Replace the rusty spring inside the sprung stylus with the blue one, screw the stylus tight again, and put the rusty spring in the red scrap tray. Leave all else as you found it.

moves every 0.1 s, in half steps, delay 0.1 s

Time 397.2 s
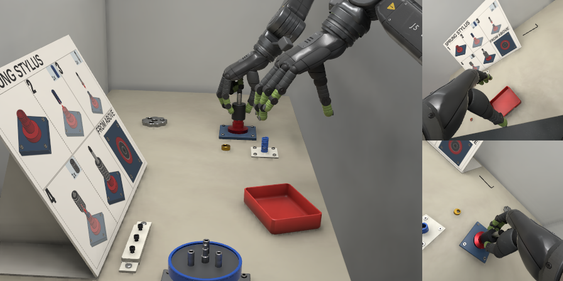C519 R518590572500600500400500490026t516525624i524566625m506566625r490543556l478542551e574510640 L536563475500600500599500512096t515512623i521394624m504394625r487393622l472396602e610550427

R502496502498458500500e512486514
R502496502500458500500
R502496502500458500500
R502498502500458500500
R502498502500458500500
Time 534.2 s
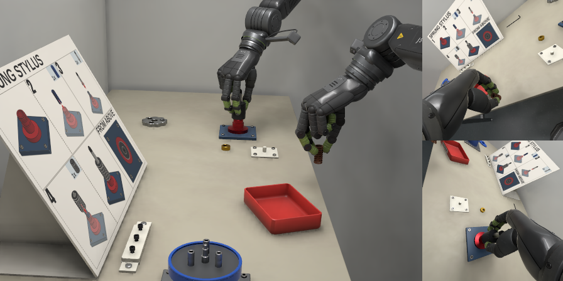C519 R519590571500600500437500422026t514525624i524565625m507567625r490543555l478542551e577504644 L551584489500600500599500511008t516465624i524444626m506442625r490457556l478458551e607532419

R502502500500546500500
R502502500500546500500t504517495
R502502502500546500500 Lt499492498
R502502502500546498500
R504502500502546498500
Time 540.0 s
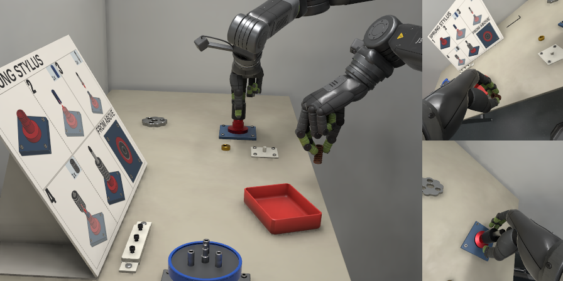C519 R518591572501600499506500600048t515515624i524578626m507578625r490541566l479539560e562524607 L551584489500600500599500511008t515465625i524444626m506441625r490457556l478458551e606532419

hold
R502498502500494502500
R502500502500488502500
R504498502500478502500
R504498500500470500500e503486520
R502498500500466500500
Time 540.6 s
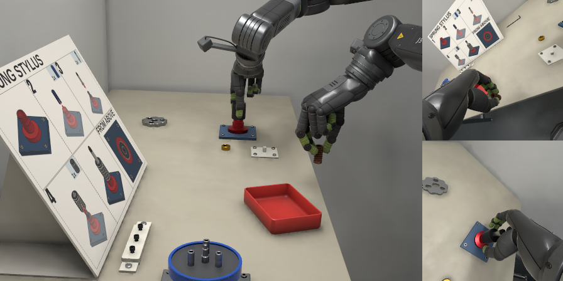C519 R518591572500600499496501600048t515515624i524578626m507578625r490541566l479539560e562524609 L551584489500600500599500511008t515465625i524444626m506441625r490457556l478458551e606532419

R502498502500464500500
R502498502500460500500
R502496500500452500500
R502498500500440500500
R502498500500428502500e512476548
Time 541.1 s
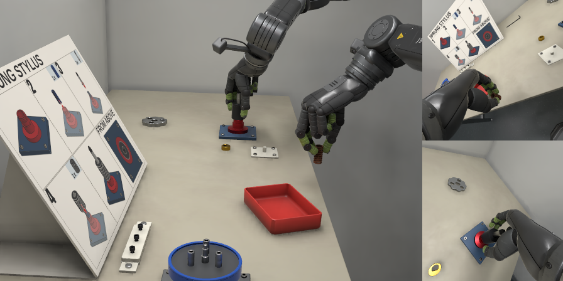C519 R518591572500600500463500593048t515515624i524578626m507578625r490541566l479539560e563521614 L551584489500600500599500511008t515465625i524444626m506441625r490457556l478458551e606532419

R502498502498424502500 Lt502491497m500504499
R502498502498422500500
R502498502500422500500e524480559
R502498502500422500500
R502496500500422502500 Lt500495498i499503498m500504498
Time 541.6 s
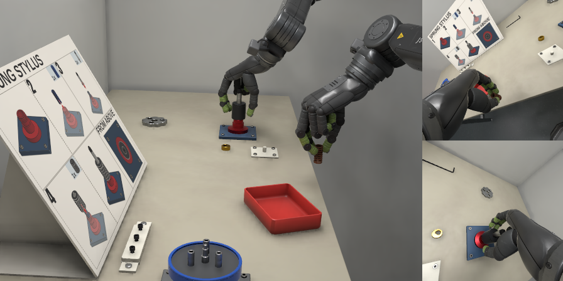C519 R518591572500600500415500553048t515515624i524578626m507578625r490541566l479539560e567516627 L552584489500600500599500511008t516465624i524444626m506441626r490457556l478458551e606532419

R504496500498422500500e532482557 Lr500501501l501501501
R504498502500422500500 Li499503499
R502496502498422500500 Lm500503499r500501502l501501502
R502498502498422502500e531482543
R502498500498422502500
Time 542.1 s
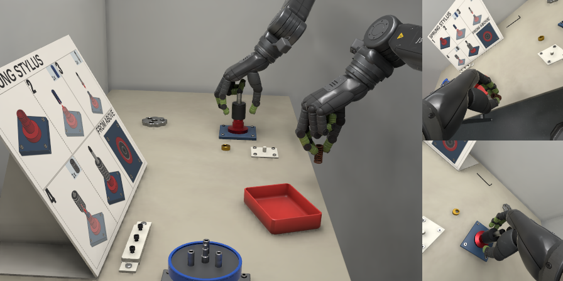C519 R518591572501600500400501492048t515515624i524578626m507578625r490541566l479539560e574512640 L552584489500600500599500511009t516466624i523443625m507441625r490458558l479459552e606532419

R502498500500424500500
R502498500500424500500
R502498500500432500500e496458498
R502496500498444500500
R500496500500450500500e494474490
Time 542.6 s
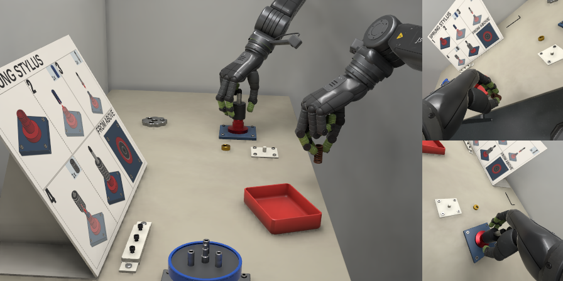C519 R519591572501600500422501438048t515515624i524578626m507578625r490541566l479539560e577506644 L551584489500600500599500511009t515466624i523443626m507441625r490458558l479459553e606532419

R500496500500452502500e500508500
R500498500500452502500e508542510
R502500500500450500500e510564512
R502500500500442500500e508572506
R502500502500432500500
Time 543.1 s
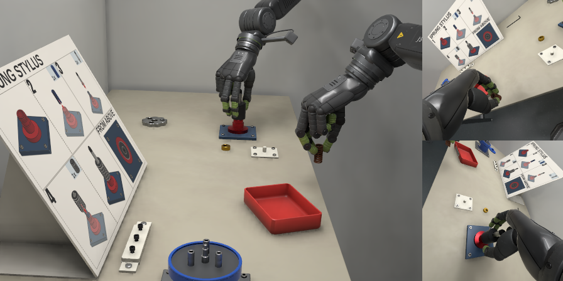C519 R518591572500600500451500413048t515515624i524578626m507578625r490541566l479539560e578508644 L551584489500600500599500511009t515466624i523443626m507441625r490458558l479459553e607531419

R502494500498424500500
R502496498498420500500
R502498498500420502500
R502498500500422502500
R504498500500422500500e458508433
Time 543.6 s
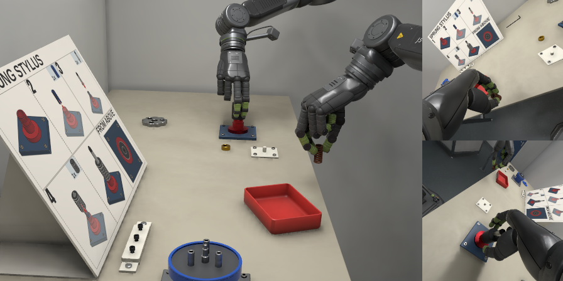C519 R518591572500600500510500401048t515515624i524578626m507578625r490541566l479539560e574520639 L551584489500600499599500511009t515466624i523443626m507441625r490458558l479459553e606532419

R504496498500422500500
R502496498502420502500
R502498498502420502500
R502498498502420500500
R502498498502422500500e467494407
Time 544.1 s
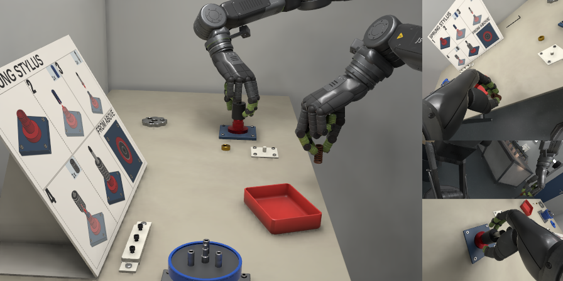C519 R519591572500600499568500427048t515515624i524578626m507578625r490541566l479539560e566522623 L551584489500600499599500511009t515466624i523443626m507441625r490458558l479459553e606532419

R502498500502422500500
R500498502502422502500
R502498500500434500500
R502498500500450500500
R502498502502472500500
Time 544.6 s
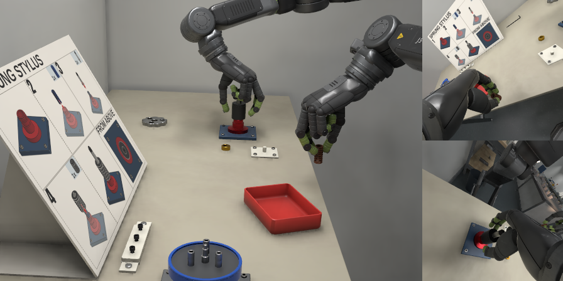C519 R519591572500600499596500473048t515515624i524578626m507578625r490541566l479539560e561522604 L551584489500600500599500511009t515466624i523443626m507441625r490458558l479459553e606532419

R502498502502488502500
hold
hold
hold
Rt500503500i500496500m500497500
Rt500505500i500494500m500495500
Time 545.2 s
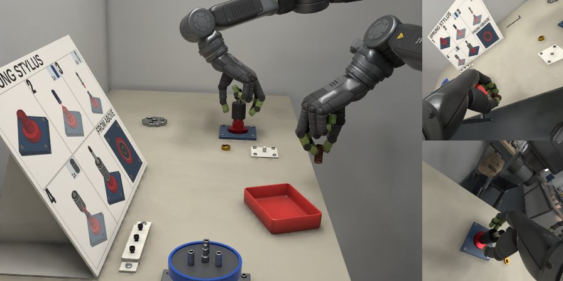C519 R519591572500600500599500485048t515515624i524578626m507578625r490541566l479539560e560522601 L552584489500600500599500511009t515466624i523443626m507441625r490458558l479459553e606532419

hold
Rt500504500i500494500m500495500
Rt500503500i500494500m500495500
Rt500503500i500494500m500495500
Rt500503500i500494500m500495500 Lt499494499i500502499m499504498
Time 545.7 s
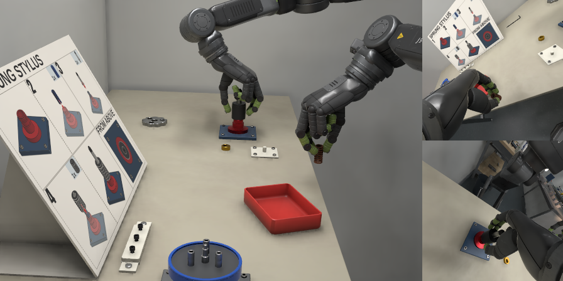C519 R519591572500600500599500485035t515521624i524570626m507571625r490541566l479539560e560522601 L551584489500600500599500511009t515466624i523443626m507441625r490458558l479459553e606532419

Rt500504500i500496500m500495500
Ri499499499m500495500
Rt500499500i499500499m500498500
Rt500507499i499493499m500497499r500500499l500500499
Rt501513497i499490498m499495497r500500497l500500497
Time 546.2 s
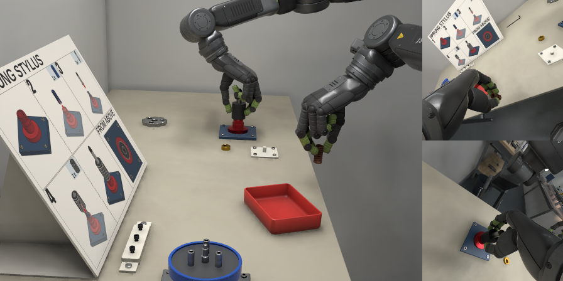C519 R519591572500600500599500485029t515523624i524568625m507566626r490541566l479539560e560522601 L552584489500600500599500511008t515466624i524444625m506441625r490458558l479459553e606532419

Rt501514497i499490498m499494497l501500497
Rt501515496i498490497m499493497r500500497 Lt500493498
Rt501513497m500494498r500500497l501501497 Lm500504498r500500499
Li499503499l500500499
Rr500500497 Lm500505498
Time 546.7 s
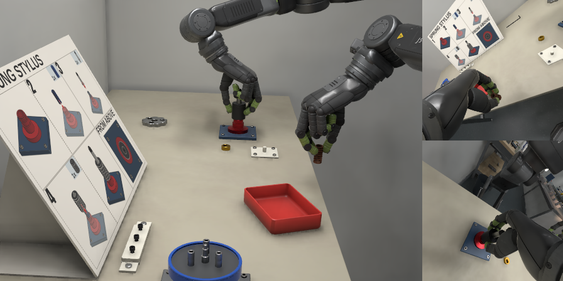C519 R519591572500600500599500485026t515524624i524566626m506565625r490540562l479539556e560522601 L551584489500600500599500511008t515466624i524444625m506441625r490458558l479459553e606532419

Ri499491498r500500497l500500498 Ll500499499
R500498500500504500500 Lt500493498
R500498500500512500500r500501497l500500498 Lt500492498r499499499
R502498500500524500500
R502498502500534500500t502514497i498489497m500493498l500501499e503496528
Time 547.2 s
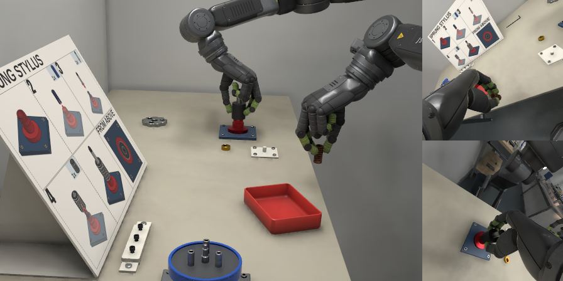C519 R519591572500600500598500481026t515524624i524566626m506566625r491541558l479540552e560522601 L552584489500600500599500511008t515466624i524444625m506441625r490457557l478458552e606532419

R502498502500536500500t502516496m500492497r499501499l500501499 Lr500500499
R502498502500532500500t502517496 Ll500500499
R502498502498532500500t502519495i498488496r499501499l500501499
R502498502498536500500r500501499
R502498502500546500500t503516496i498490497m500493497
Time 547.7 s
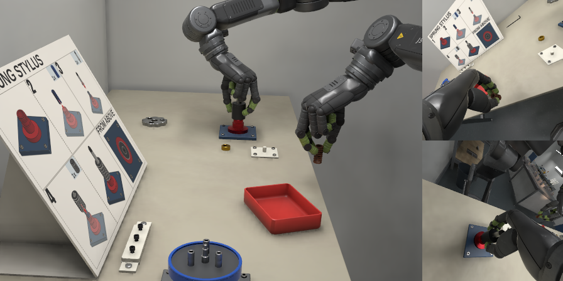C519 R519591572500600500589500455026t514524624i524565626m506565625r490542556l478541551e561522607 L551584489500600500599500511008t515465624i524444625m506441625r490457556l478458551e606532419

R502498502500554500500t503512497i498492498m500494498r500501499
R502498502500558500500t503514497i498491498e520496563
R500498504500560500500t503516496i498490497m499493497
R500498504500562500500t503518496i498488497m499492497
R502498504500562502500t503519495i498488496
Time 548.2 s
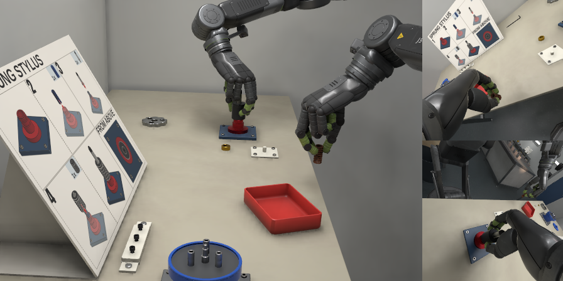C519 R519591572500600500562500421026t514525624i524566626m506566625r490543556l478542551e565521620 L551584489500600500599500511008t515465624i524444625m506441625r490457556l478458551e606532419

R502498502498562502500t503518495m500491497e528492563
R502498502498562502500
R502498502500562500500
R502498502500562500500
R502498502500560500500
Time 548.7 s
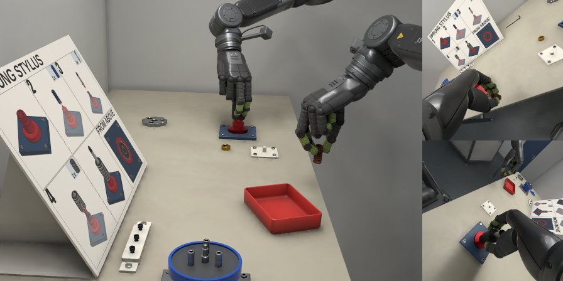C519 R519591572500600500516500401026t515525624i524566626m506566625r490543556l478542551e572520635 L551584489500600500599500511008t515465624i524444625m506441625r490457556l478458551e606532419

R502500502500562500500e525478539
R502500502500562500500
R502500502500562500500
R502500502500562500500
R502500502502562500500e506452510
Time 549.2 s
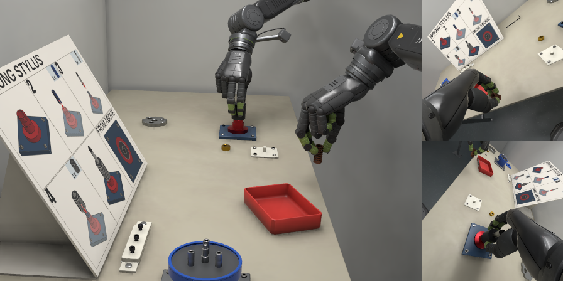C519 R518591572500600500472500404026t515525624i524566626m506565625r490543556l478542551e577515643 L552584489500600500599500511008t515465624i524444625m506441625r490457556l478458551e606532419

R504500502502558500500
R504500502500556500500
R506500502500554500500e500486500
R504500500500558500500
R504500500500560500500
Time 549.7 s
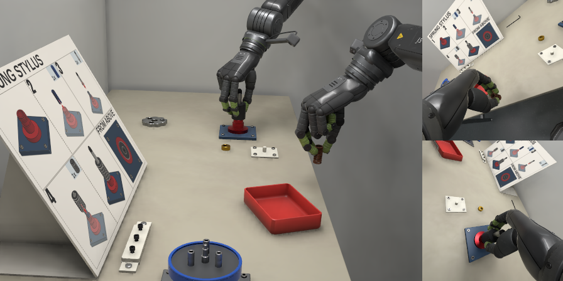C519 R518591572500600500428500430026t515525624i524566626m506566625r490543556l478542551e578506644 L551584489500600500599500511008t515465624i524444625m506441625r490457556l478458551e607532419

R504498500500562500500
R504500500500564500500 Lt501491497
R504498500502564500500
R504498500502564500500
R504498500502562500500e479518471
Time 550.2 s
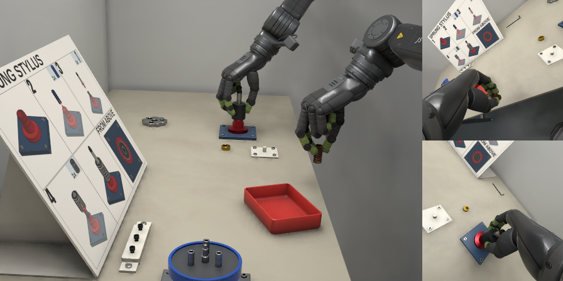C519 R518591572500600499404500473026t515525624i524566626m506566625r490543556l478542551e578512645 L551584489500600500599500511008t515465624i524444625m506441625r490457556l478458551e606532419

R504498500500562500500
R504498500500562498500
R504498500500562498500e471510457
R504498500502562498500
R504498498502562498500
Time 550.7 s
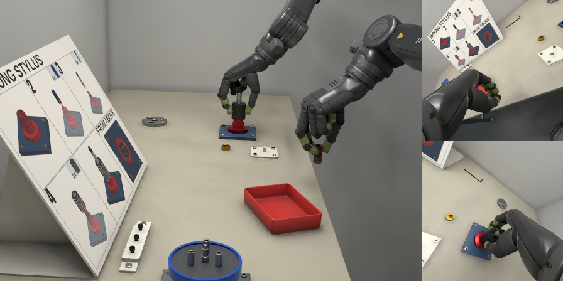C519 R518591572500600498402500518026t515525624i524566626m506565625r490543556l478542551e573516638 L551584489500600499599500511008t515465624i524444625m506441625r490457556l478458551e606532419

R504498498502562498500
R504498498500562500500
R504498498500560500500e476510449
R504498498500562498500e476502447
R504498498502562498500
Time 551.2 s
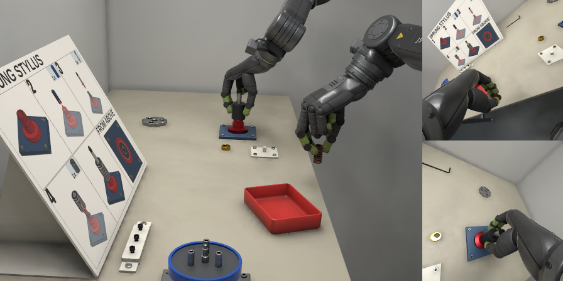C519 R518591572499600499422500563026t515525624i524566626m506565625r490543556l478542551e568519627 L551584489500600499599500511008t515465624i524444625m506441625r490457556l478458551e606532419

R504498498502562498500
R504498498500562498500
R504498500500562498500e488514456
R504498500500562498500
R504498498500560498500t501518495m500491496
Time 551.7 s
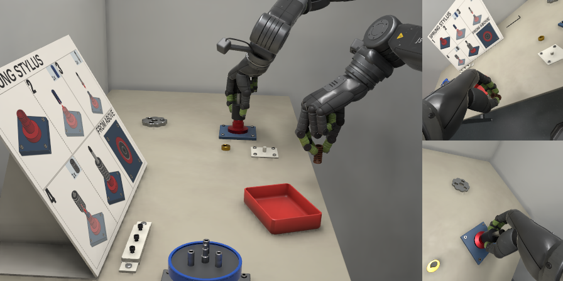C519 R518591573500600499461501592026t515525624i524566626m506565625r490543556l478542551e564522616 L551584489500600500599500511008t515465624i524444625m506441625r490457556l478458551e606532419

R502498498500552500500t500513497i499490498m500494498
R502498498500542500500
R502498500500532500500t501515496m500493497e495500478 Lt499492497
R504498500498524500500t503517495i498489496m500491496
Rt503516496i498489497
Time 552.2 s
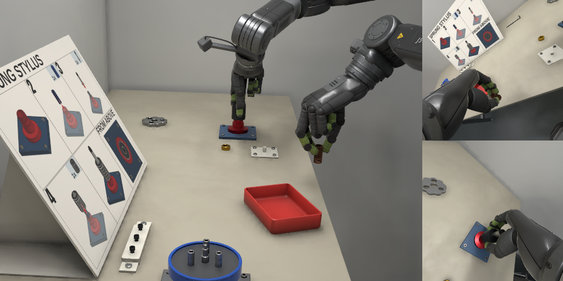C519 R518591573500600500502500600026t514525624i525565626m506566625r490543556l478542551e562525609 L551584489500600500599500511008t515465624i524444625m506441625r490457556l478458551e606532419

Rt502512498i498492498m500494498
R502498498t502514497i498491498m500493498
Rt502517496i498489497m500492497
Rt502515496i498490497m500493497
Rt501506499i499496499m500497499
Rt500499500i500501500m499500500
Rt500498500i500501500m500501500
Rt500498500i500501500m500501500
Rt500497500i500502500m500502500 Lt501492498
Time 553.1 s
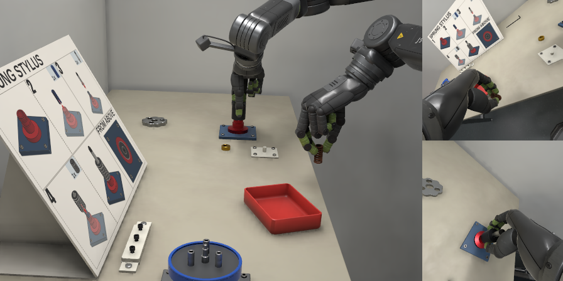C519 R518591572500600499506501600029t515523624i525568626m506567625r490543556l478542551e562524608 L551584489500600500599500511008t514465624i524444625m506441625r490457556l478458551e606532419

Rt500495500i500504500m500505500r500500501
Rt500491500i499513499m500512500r500499502l500499501
Rt500494500i499511499m500510500r500498506l500498505
Ri499506499m500506500r500499504l500499504
Rm500501500r500499506l501499506
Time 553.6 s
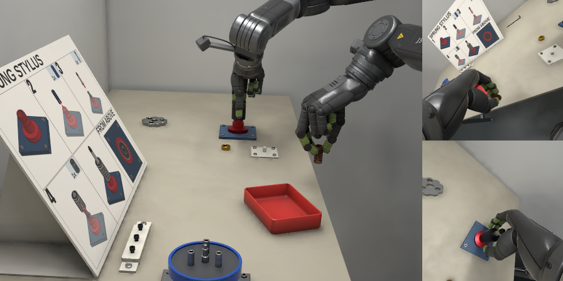C519 R518591572500600499506501600044t514517624i525576626m506576626r490542557l478541551e562525608 L551584489500600500599500511008t515465624i524444625m506441625r490457556l478458551e606532419

Rr500499505
Ri500499500r500499505l501499504
Rr500500502l500500502
R502498502r500500501
hold
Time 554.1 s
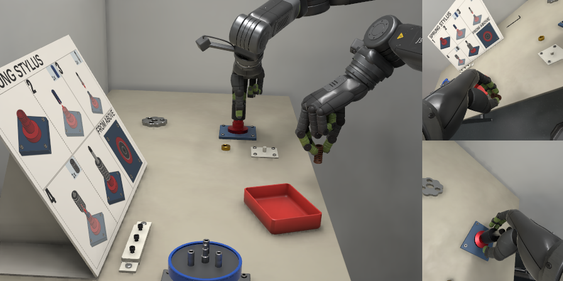C519 R518591572500600499506501600049t514515624i524579625m506579625r490540566l479539559e562525608 L551584489500600500599500511008t515465624i524444625m506441625r490457556l478458551e606532419

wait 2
R502498502500494500500
R502498502500488500500
R502498502500476500500
R502498500500468500500
R502496502500466500500e499482516
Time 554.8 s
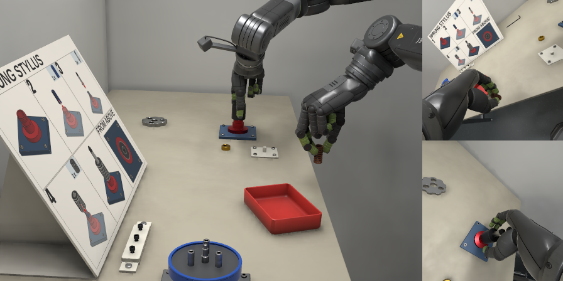C519 R519591572500600499498501600049t514515624i524579625m506579625r490540566l478539559e562524609 L551584489500600500599500511008t515465624i524444625m506441625r490457556l478458551e606532419

R500496500500466500500
R500496500500460500500
R502498500500452500500
R502498502500438502500
R502498502500428502500
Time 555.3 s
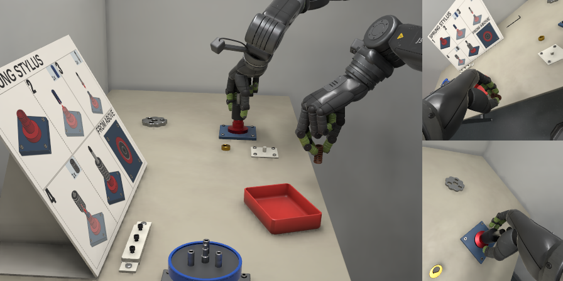C519 R518591572500600499467501594049t514515624i524579625m506579625r490540566l478539559e563521614 L551584489500600500599500511008t515465624i524444625m506441625r490457556l478458551e606532419

R502498502500424500500e516478553
R502498500500422500500
R502498500500422500500
R504498502500422502500e528480561
R502496502498422502500
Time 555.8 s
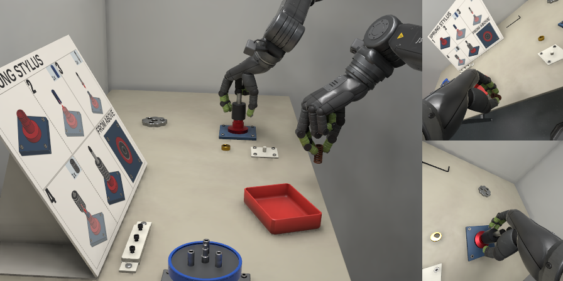C519 R518591572500600500423501564049t514515624i524579625m506579625r490540566l478539559e567516627 L552584489500600500599500511008t515465624i524444625m506441625r490457556l478458551e606532419

R502496502498422500500
R502498502500422500500e532482553
R502498502500422500500
R502498500500422502500
R502498500498422500500
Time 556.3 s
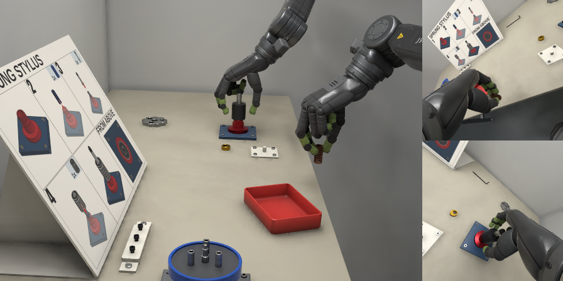C519 R518591572500600500400500499049t514515624i524579625m506579625r490540566l478539559e574512640 L552584489500600500599500511008t515465624i524444625m506441625r490457556l478458551e606532419

R502498500498422500500e517470523
R502498500498424500500
R502496500500432500500
R502498498500442500500
R500496500500452500500
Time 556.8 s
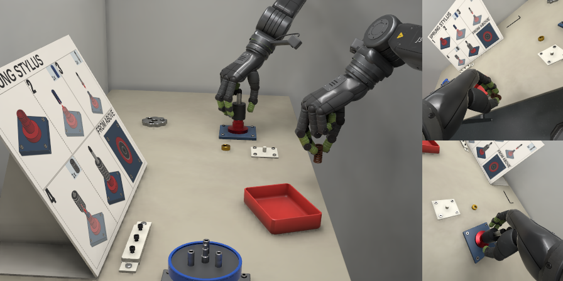C519 R519591572501600500419501441049t514515624i524579625m506579625r490540566l478539559e577505644 L551584489500600500599500511008t515465624i524444625m506441625r490457556l478458551e606532419

R500498500500452502500e500508500
R500498500500450502500e510540512
R502498500500450500500e513566516
R502498500500442500500
R504500500500432500500
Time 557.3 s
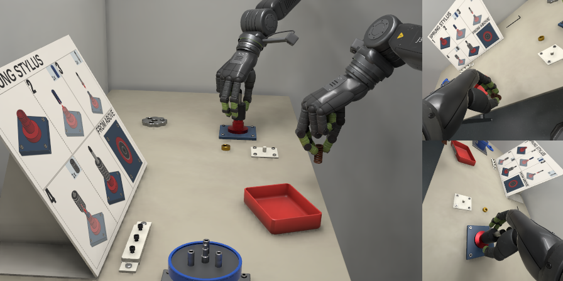C519 R518591572500600500448500415049t514515624i524579625m506579625r490540566l478539559e577508644 L551584489500600500599500511008t515465624i524444625m506441625r490457556l478458551e607532419

R502496498498424500500
R502496498498420500500
R502498498498420500500
R502498500500420502500
R502498500500420502500
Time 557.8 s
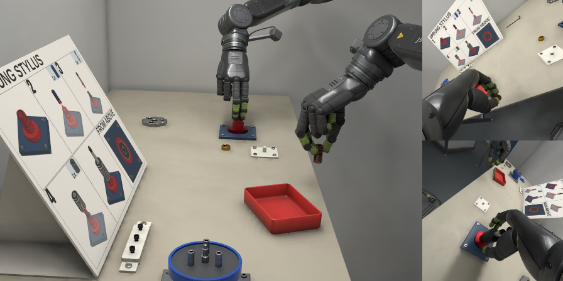C519 R519591572500600500504500400049t514515624i524579625m506579625r490540566l478539559e574520639 L551584489500600499599500511008t515465624i524444625m506441625r490457556l478458551e606532419

R502498498500422502500
R502498498502422500500e459504419
R502498500502422500500
R500496500502420500500
R502498500502422500500e471494409
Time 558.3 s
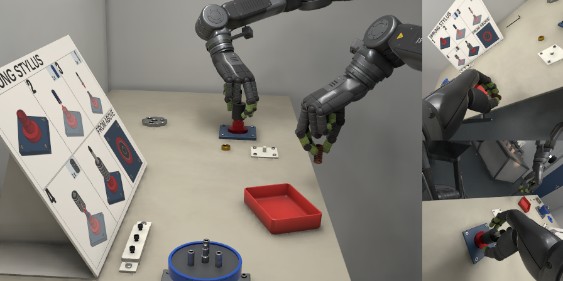C519 R519591572500600499563500422049t514515624i524579625m506579625r490540566l478539559e566522622 L551584489500600499599500511008t515465624i524444625m506441625r490457556l478458551e606532419

R502498500502422502500
R502498502502422502500
R502498502502432500500
R502498502502450500500
R502498502502472500500
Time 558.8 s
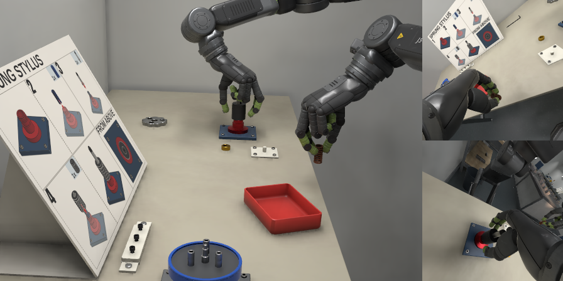C519 R519591572500600499596500473049t514515624i524579625m506579625r490540566l478539559e561522603 L551584489500600500599500511008t515465624i524444625m506441625r490457556l478458551e606532419

hold
hold
hold
Rt501503500i500497500m500496500
Rt501505500i500495500m500495500
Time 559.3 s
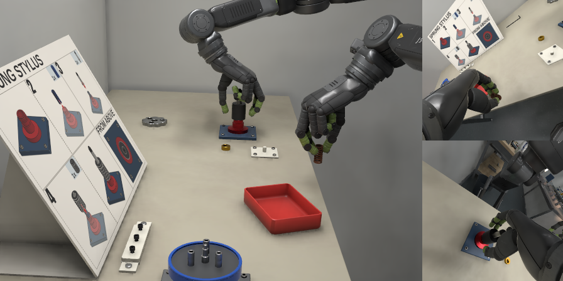C519 R519591572500600500599500485049t514515624i524579625m506579625r490540566l478539559e560522600 L551584489500600500599500511008t515465624i524444625m506441625r490457556l478458551e606532419

Rm500495500
Rt500504500i500495500m500495500
Rt500504500i500496500m500495500
Ri500496500m500495500
Rt500504500i500496500m500495500
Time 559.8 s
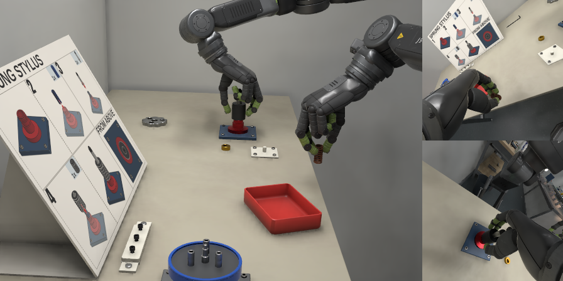C519 R519591572500600500599500485035t515521624i524571625m506571625r490540566l478539559e560522600 L551584489500600500599500511008t515465624i524444625m506441625r490457556l478458551e606532419

Rt500504500i500496500m500495500
Rt500504500i500496500m500494500
Rt500499500i500496500m500500499
Rt500505499i499498499m500497498
Rt501513497i499496499m500493497r500500498l500500498
Rt501518495i499493498m500491497r500500497l501500497
Rt501514497i499494499m500492498
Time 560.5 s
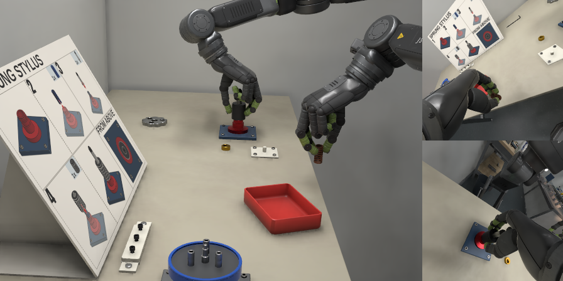C519 R519591572500600500599500485028t515524624i524567625m506567625r490540565l478539559e560522600 L552584489500600500599500511008t515465624i524444625m506441625r490457556l478458551e606532419

Rr500500497l501501498
Ri499494498r500500497l501500498
Rt501514497i499493498m499492497l500500498
Rr500500497l500500498
Rt501515496m499491497l500500498
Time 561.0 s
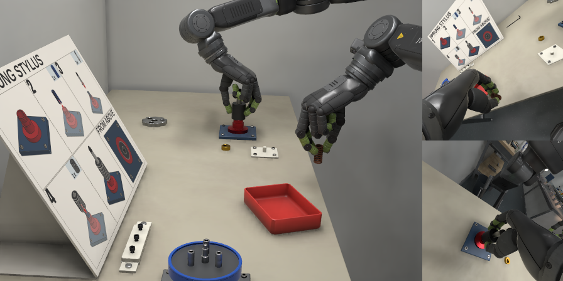C519 R519591572500600500599500485027t515525624i524567625m506567626r490540561l479540555e560522600 L551584489500600500599500511008t515465624i524444625m506441625r490457556l478458551e606532419

Rr500501497l500501498
R502496500500504500500l500501498
R502498500500512500500
R502498500498524500500r500501499l500501499
R502498500498534502500e503496532
R502498500500536502500
